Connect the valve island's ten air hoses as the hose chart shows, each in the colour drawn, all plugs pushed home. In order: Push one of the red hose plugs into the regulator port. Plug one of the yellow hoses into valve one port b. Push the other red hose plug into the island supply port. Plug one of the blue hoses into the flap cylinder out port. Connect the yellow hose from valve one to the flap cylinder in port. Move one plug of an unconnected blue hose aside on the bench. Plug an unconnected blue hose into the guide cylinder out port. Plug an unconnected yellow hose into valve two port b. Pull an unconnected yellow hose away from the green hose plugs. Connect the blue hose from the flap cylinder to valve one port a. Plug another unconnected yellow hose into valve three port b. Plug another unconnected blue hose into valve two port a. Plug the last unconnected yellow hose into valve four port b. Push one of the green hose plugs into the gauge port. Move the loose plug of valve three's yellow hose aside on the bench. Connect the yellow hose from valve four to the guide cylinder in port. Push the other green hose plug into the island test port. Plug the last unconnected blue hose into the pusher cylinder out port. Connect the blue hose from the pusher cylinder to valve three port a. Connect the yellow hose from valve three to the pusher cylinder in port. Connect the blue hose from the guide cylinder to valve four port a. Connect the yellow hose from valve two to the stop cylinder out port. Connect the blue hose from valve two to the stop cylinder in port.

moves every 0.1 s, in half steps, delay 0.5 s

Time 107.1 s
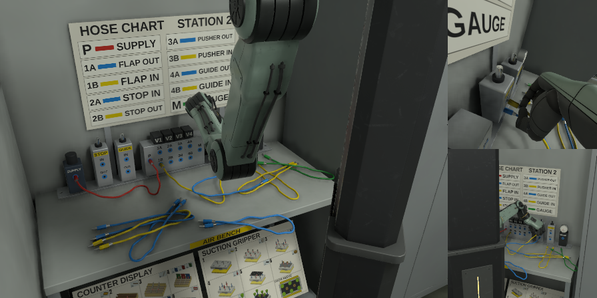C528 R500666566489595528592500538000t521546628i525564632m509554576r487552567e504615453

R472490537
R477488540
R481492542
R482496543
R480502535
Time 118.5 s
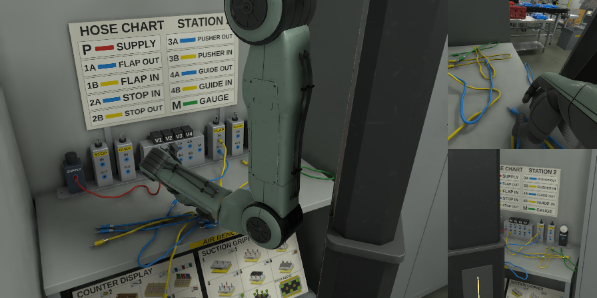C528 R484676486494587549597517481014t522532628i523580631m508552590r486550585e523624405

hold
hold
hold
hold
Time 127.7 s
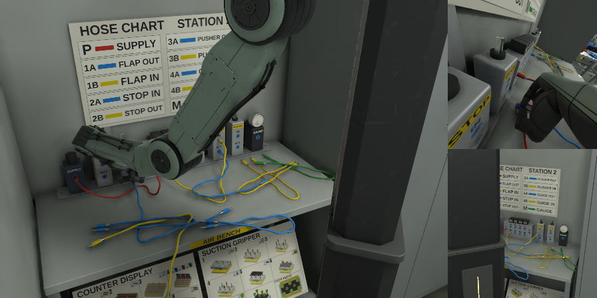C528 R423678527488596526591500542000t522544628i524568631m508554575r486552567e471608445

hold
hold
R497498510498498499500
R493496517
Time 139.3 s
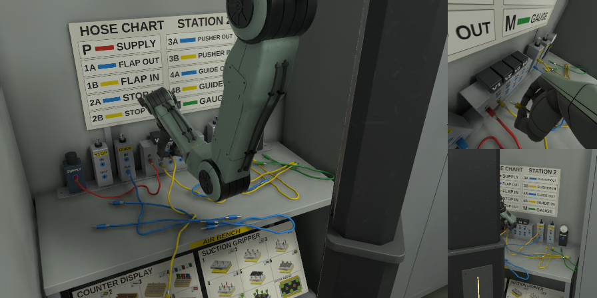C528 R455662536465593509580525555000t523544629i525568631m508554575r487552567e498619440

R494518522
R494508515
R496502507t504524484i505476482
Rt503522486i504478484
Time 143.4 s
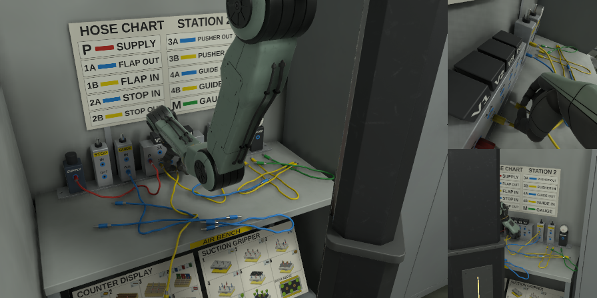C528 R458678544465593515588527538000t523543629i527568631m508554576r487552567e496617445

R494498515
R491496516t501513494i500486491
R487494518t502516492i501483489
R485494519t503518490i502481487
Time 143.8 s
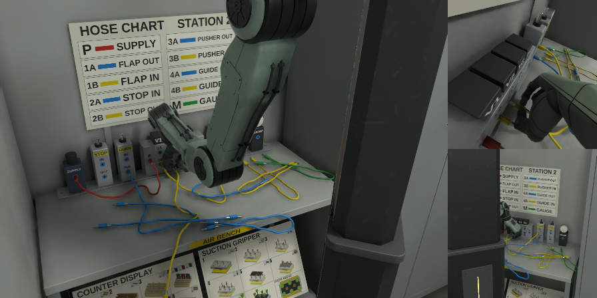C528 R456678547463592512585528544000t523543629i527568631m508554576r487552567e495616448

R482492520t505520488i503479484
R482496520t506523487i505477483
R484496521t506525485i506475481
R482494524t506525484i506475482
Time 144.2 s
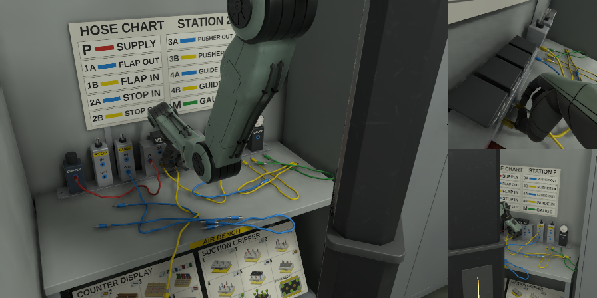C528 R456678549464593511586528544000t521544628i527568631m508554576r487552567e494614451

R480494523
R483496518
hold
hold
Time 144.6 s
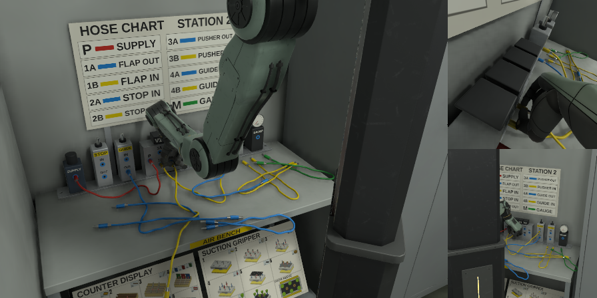C528 R454677551464593512586528543000t520544628i524568631m508554576r487552567e492613453

hold
hold
hold
hold
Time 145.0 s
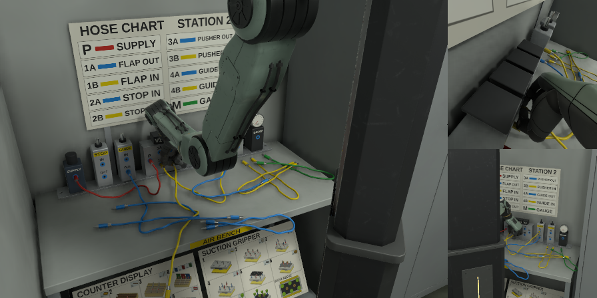C528 R453677552464593512586528543000t520545628i524568631m508554576r487552567e491612454

hold
R493498505500498500500
R499500497t505519489i504480487
R500500496t501507496i501492496
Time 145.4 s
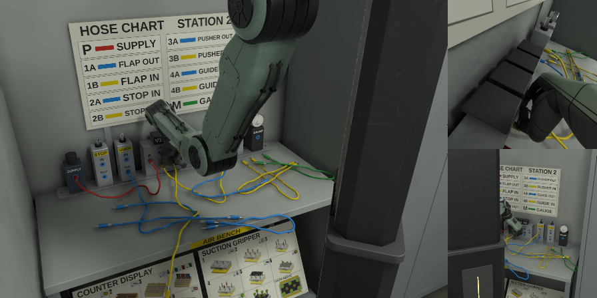C528 R453677552464593512586528543000t520545628i524568631m508554576r487552567e491612454

R500500496t499500500i499500500
Rt499499500i500501500
hold
R499502497498500499500t499499499i500501499
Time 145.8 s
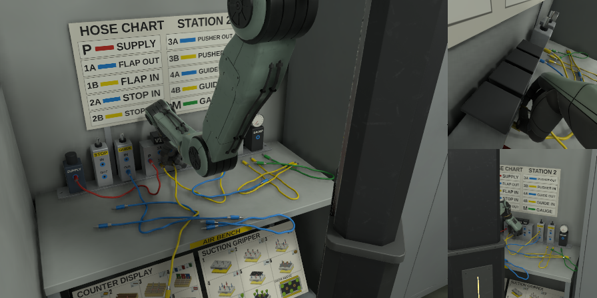C528 R454677552464592512586528543000t520545628i525568631m508554576r487552567e492613453

Rt499497499i499502499
Rt499495500i499504500
Rt500496500
Rt501499501m500499503r500499502
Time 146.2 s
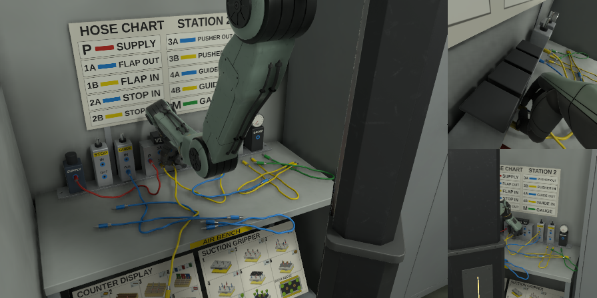C528 R454677551464592512585528544000t520543628i524570632m508554576r487552567e492613453

Rt502500500i500500499m500499507r500498506
R500492500m500500507r500499507
R502482497t502500500m500500507r500499506
R509466492503504502500m500500506r500499506
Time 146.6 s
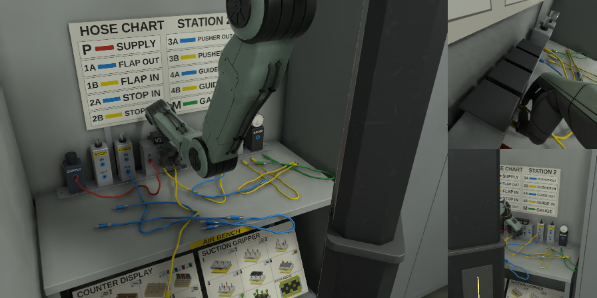C528 R454677551464593511586528543006t519539628i524574631m508554576r487552567e492613453

R519450483508510502500m500500503r500498505
R535436474515520502500m500500503
R551434467522530501500r500499502
R571448465523538497500r500500501
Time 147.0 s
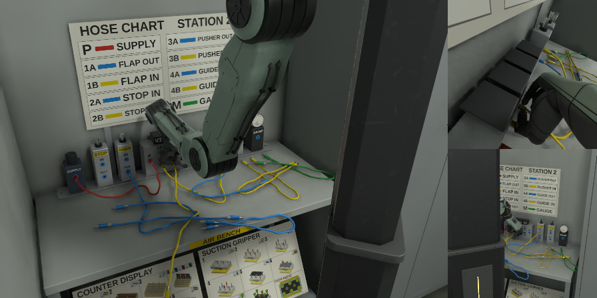C528 R454675551464593511586528543005t521539628i524574630m508553584r487550574e492613452

R586464466518542492500m500500501
R595482471511546488500
R602496475506550485500
R606502475504550484500
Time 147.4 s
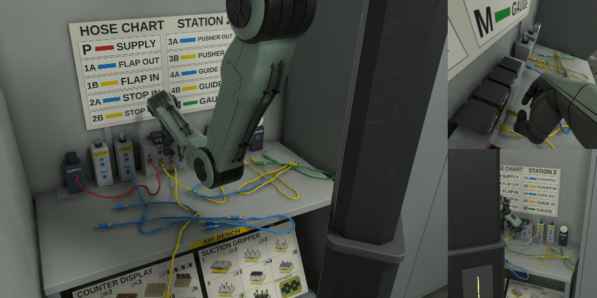C528 R461662546465590527591525534005t522539628i524574630m508553588r487548579e497618443

R606504475503550483500
R606502475501550482500
R605502477498550483500
R602506478497548485500
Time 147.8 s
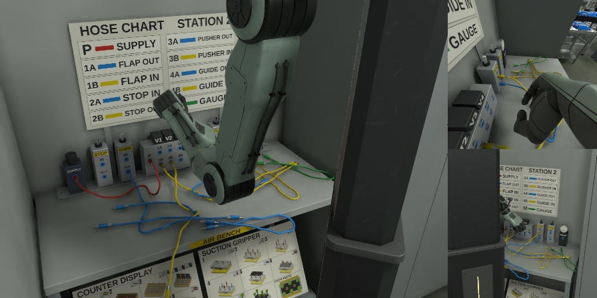C528 R483657540485588545599516503005t522539628i524574630m508553589r487548580e502621436

R596514481495546485500
R580530486490538490500
R562546489487530495500
R544560491486522501500
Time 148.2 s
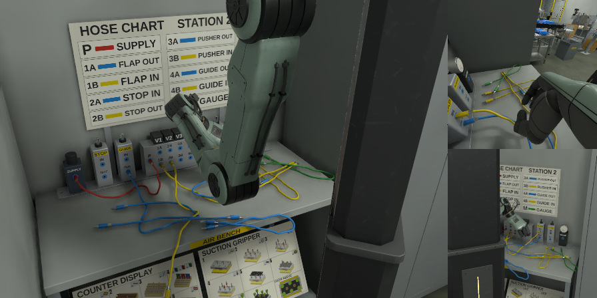C528 R507657535512588546594505467005t522539628i524574630m508553589r487548580e504621437

R531562495485516505500
R520548498488510505500
R513528498494506503500
R506512497
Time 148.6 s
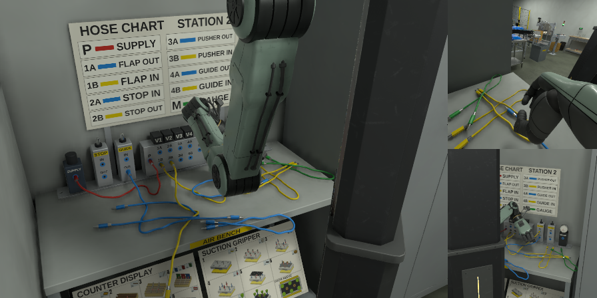C528 R526664531530589535581496442005t522539628i524574630m508553589r487548580e506619444

hold
R500500500
hold
R501500503i500499500
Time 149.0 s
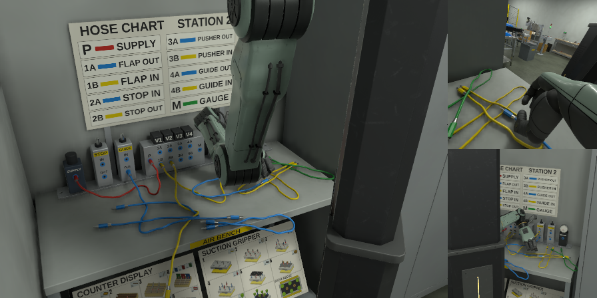C528 R531675530529592524576493435005t522539628i524574630m508553589r487548580e507617449

R512498511498502503500t500502500i500498499
R526496524499504511500t500501500i500499500
R545494542499506522500
R562494556497508533500
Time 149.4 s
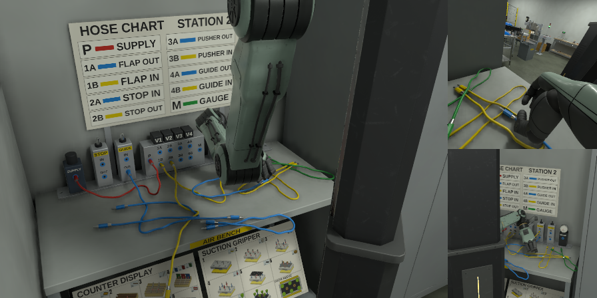C528 R531675530529593524576493435005t522539628i524574630m508553589r487548580e507617449

R567498559496508535500
R561500555498508531500
R543500541500504521500
R527500525501502510500
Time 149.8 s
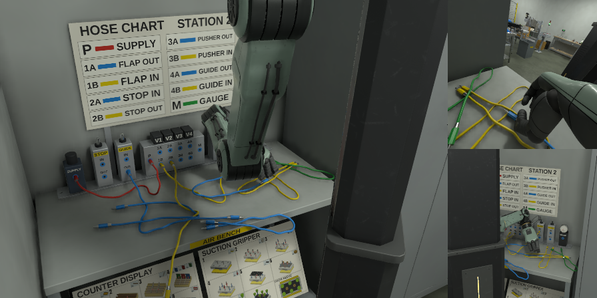C528 R536675535522595523574499433004t522540628i524573630m508553589r487548580e510615455

R511500509
hold
hold
hold
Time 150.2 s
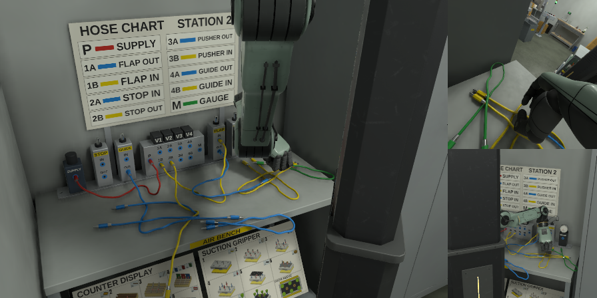C528 R548675547501598520569514429004t522540628i524573630m508553589r487548580e519607469

R506512506
R512524511
R518534517
R521540519501498503500
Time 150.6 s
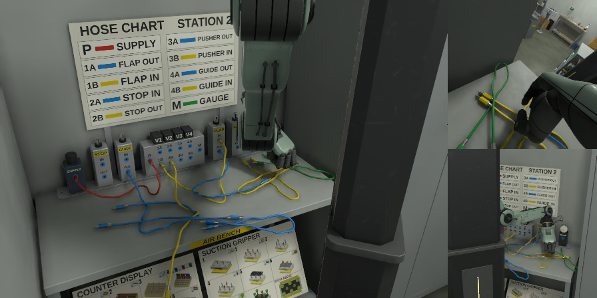C528 R550675548500598520568515429004t522540628i524573630m508553589r487548580e520606470

R515536513
R508528507
R502520501
R500514500
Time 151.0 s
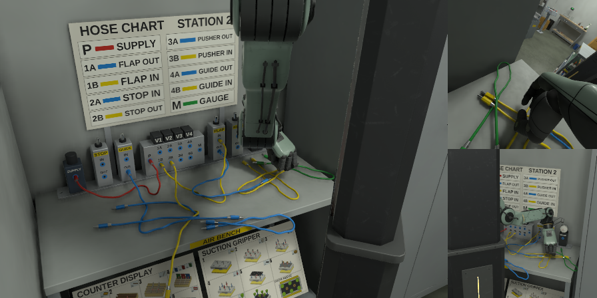C528 R552680550500598520568515429004t522540628i524573630m508553589r487548580e521603474

Rt500499501
Ri500501501
Rt500500501i500499501
Rt500504500i500496501
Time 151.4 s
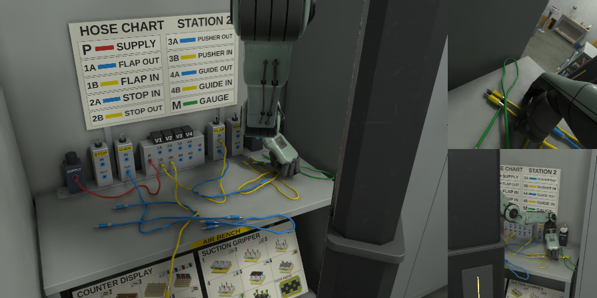C528 R554686553498598521569516429004t522540628i524573630m508553589r487548580e522599478

R500504500500500500500t500505500
Rt500505500i500496501
Rt500504500i500496500
Rt500503500i500495500
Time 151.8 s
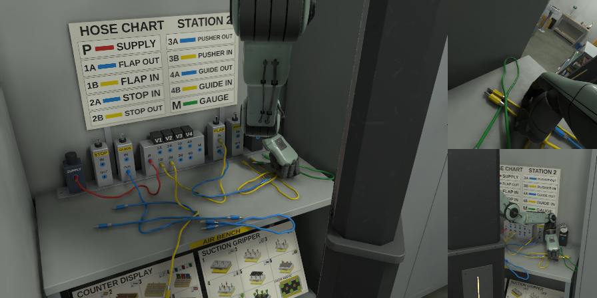C528 R554687553499598521569516429004t522540629i524572630m508553589r487548580e522599479

R498504499t501504500i501495500
Rt501505500i501495500
Rt501505497i501495497
Rt503516490i503485490m500500497r500500497
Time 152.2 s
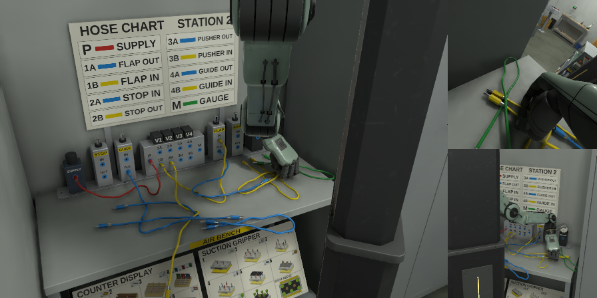C528 R555687553499598521569516429000t522545629i525567631m508553589r487548580e522599479

Rt504526483i505476483m500499496r500500496
Rt505528481i506475481
Ri506476483m500500496r500500497
R498504499i506476482m500500496r500500497
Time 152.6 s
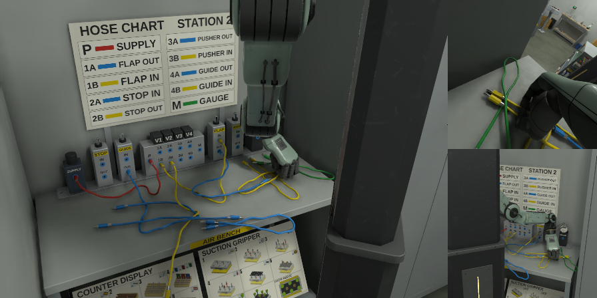C528 R554687553499598521569516429000t522545630i525565632m508553589r487548580e522599479

Rm500500496r500500497
Rm500500496r500501497
Rm500500496r500501497
R498502499m500500496r500501497
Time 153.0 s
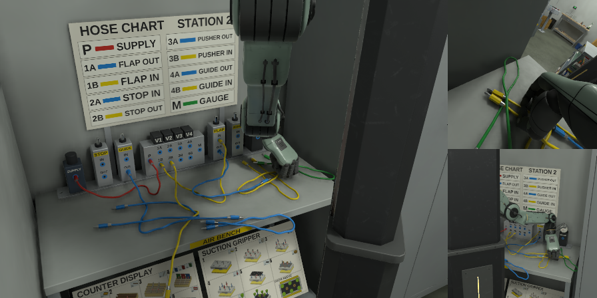C528 R554687553499598521569516429000t521547629i525564630m508552585r487548575e522599479

R499492497m500501497r500501497
R498484496500502500500
R499486497m500502499r500501498
Rt505523485i505478485m500501498r500501498
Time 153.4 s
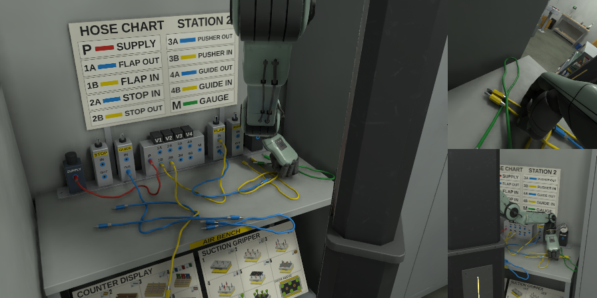C528 R554687553499598521569516429000t521547629i525564631m508552579r487549571e522599479

R500498500t504520488i504482488m500501497r500501498
Rt503516491i503485491m500501497r500501498
Rt503513492i503487492m500501499r500501499
Rm500500501
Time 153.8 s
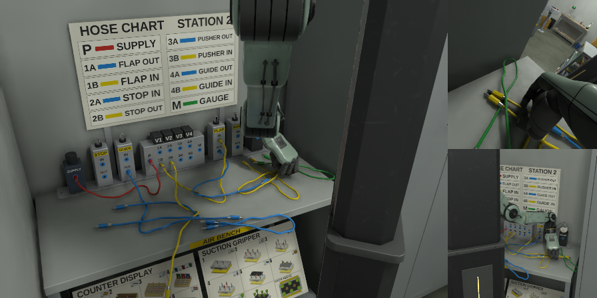C528 R554685552499598521568516429000t521547629i525564631m508554576r487551568e522600477

Rr500500501
Rt503514492m500499502
hold
R500498500
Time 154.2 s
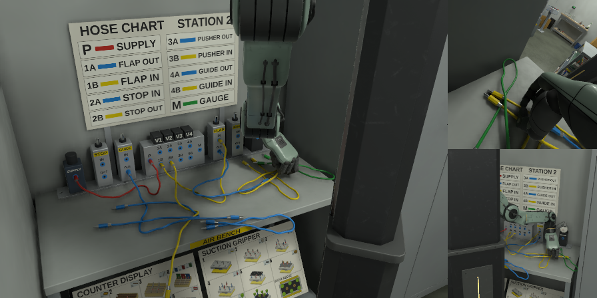C528 R554685552499598521568516429000t521547629i525564631m508555573r486552566e522600477

R499492497
R502484485
R503478467500498500500
R505478447499492497500t503516492i503486491
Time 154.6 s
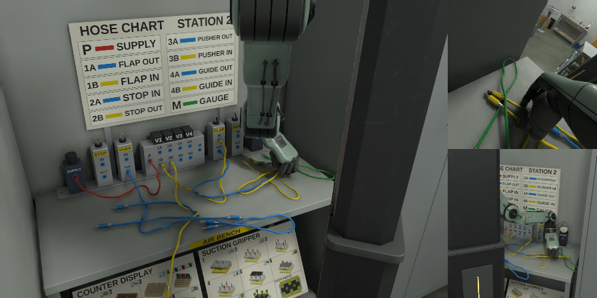C528 R554685552499598521568516429000t521546629i525564631m508554575r487552567e522600477

R505482434496484495500t504518490i504483489
R505488427492480493500t505522486i505480485r500500501
R506494421493470489500t505524484i505478483
R506500413492460486500t506528481i506475480
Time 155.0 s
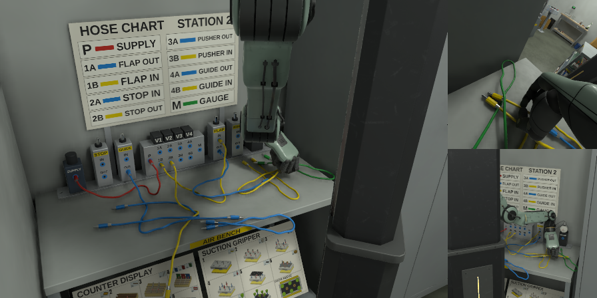C528 R554681549499598521569516429000t521546629i525564631m508554575r487552567e522605472

R505510415492462486500
R505518427494472490500
R505526447497482494500
R503530470498492496500
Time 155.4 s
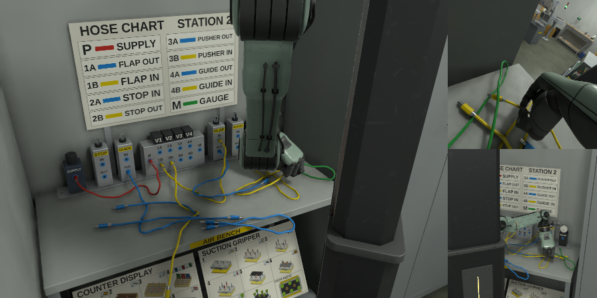C528 R556678534501599517580510441000t521547629i525564631m508554575r486552567e520616453

R502524488t506526482i506475481
R500516496t505523484i505477483r500500499
R500508500t503516490i503485489m500500502r500499501
R500502500t501495501i500505499m500499507r500498506
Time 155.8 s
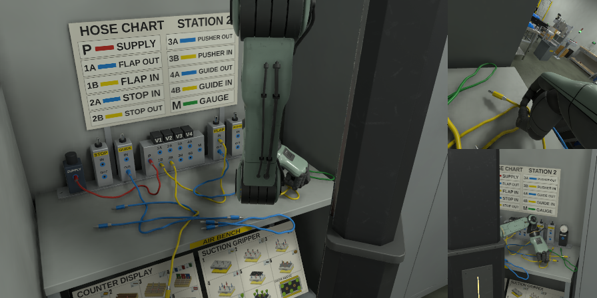C528 R557682518504599514592501460000t521548629i525564631m508554575r486552568e518622433

Rt499479504i496524503m500497510r500496509
Rt499474505i495528503m499499510r500497509
Rt499478504m499500507r500499507
Rt499486501i498513501
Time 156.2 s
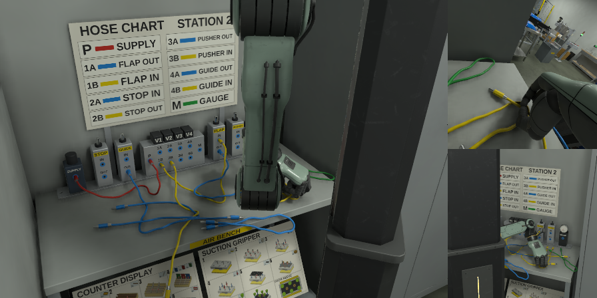C528 R557686516505599513592500461000t522547629i525564631m508554576r487552567e517623431

Rt499489500i498510501
Rt500491500i500503501
R498494499i500498500
R498482496i501496500
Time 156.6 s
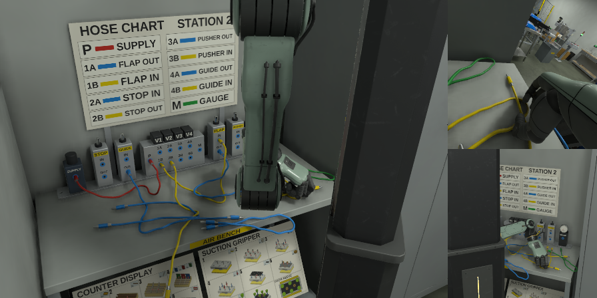C528 R557685516505599513592500461024t521527633i522588633m508552588r487548578e517623431

R494466490t500502500
R491454479t500505500
R492458474
R492468477
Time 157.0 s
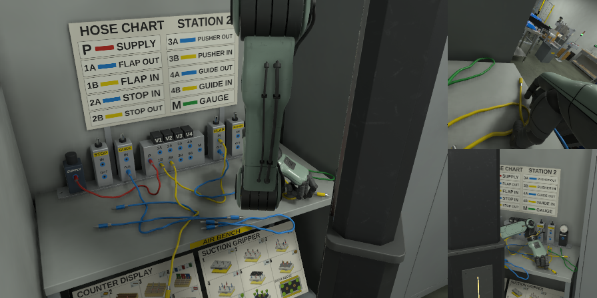C528 R557685516505599513592501461039t521516633i521595635m508552589r487548580e517623431

R494484487
R498496496
hold
hold
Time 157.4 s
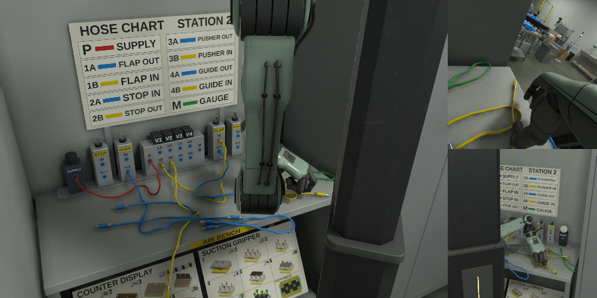C528 R556677513505599513592500461035t521519633i521593635m508552589r487548580e517623428

R490498510503504499500t500501498i500499498
R476498521507508500500t501505496i501495496
R460500534515518502500t501508496i501492496
R445502547523530504500t501510498i501491498
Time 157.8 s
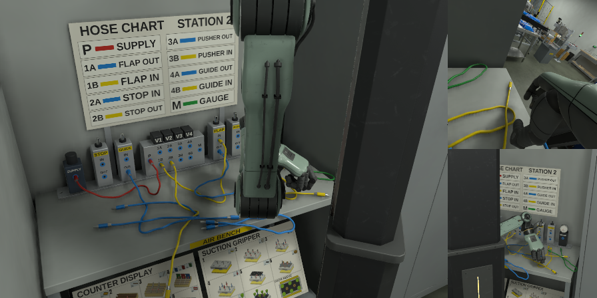C528 R555674511505599513592500461033t521520633i521593635m508552589r487548580e517624425

R439500555530538503500t500508499i501490499
R437502554532542500500i501490500
R442506550529536498500t500504500i500495500
R448506546522528499500t500506500i500495500
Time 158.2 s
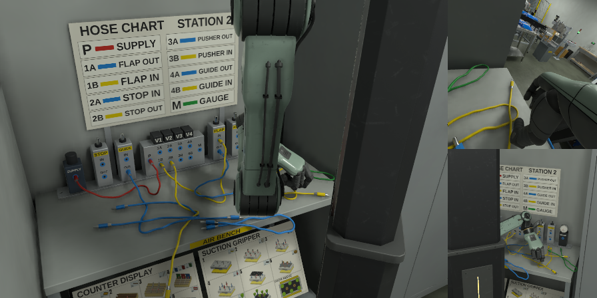C528 R550674515506598519589503454026t522525629i522588631m508552589r487548580e516623429

R462506534513518501500t500498499i500497499r500500499
R476504521506508501500t501506496i502488495m500500498r500500497
R491502508503502502500t500499500i500499500m500500501r500501500
R496500502502500501500t500502502r500500501
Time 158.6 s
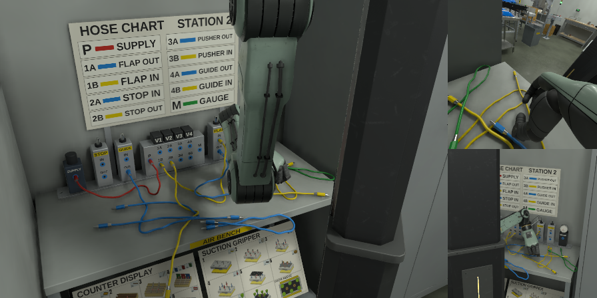C528 R537674528515591538572516433012t522533629i523576630m508552589r487548580e513621439

Rt500501502
Rt501506498i501495498m500500499r500500499
R502502501t500501500i500501501m500501500r500500501
R508510507499500502500t500500501i500502501r500500501
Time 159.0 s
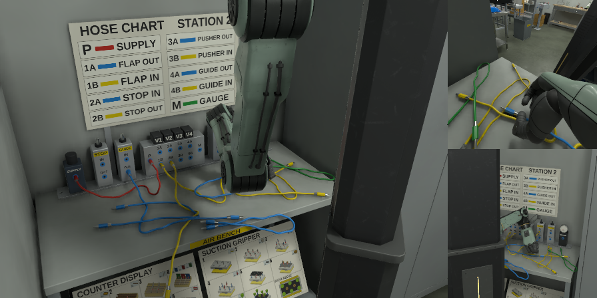C528 R531675533519589542566521427004t522538627i525569628m508552588r487548578e510619444

R515520513498502503500m500500501r500500501
R522528517497502505500
R526534519495500504500
R518532517496500502500
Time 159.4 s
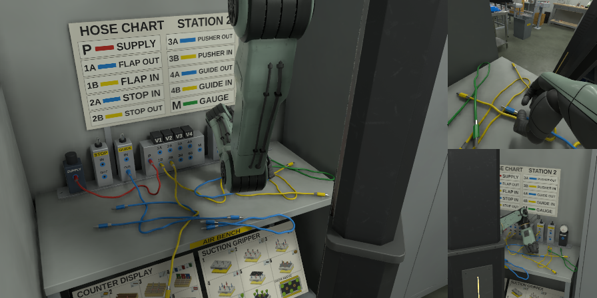C528 R531676533519589542566521428002t523540627i525570629m508552589r487549579e510619444

R508528507
R502520501499500502500
R500514500
hold
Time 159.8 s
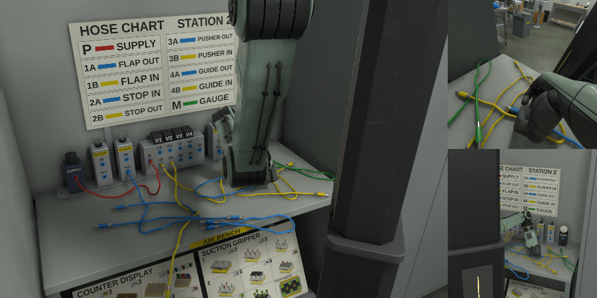C528 R535682537517590540565521427005t523539629i524574631m508552590r487549580e512617449

Rt499500499
Rt500503499i500499500
R500504500t500506500i500495500
Rt500505500
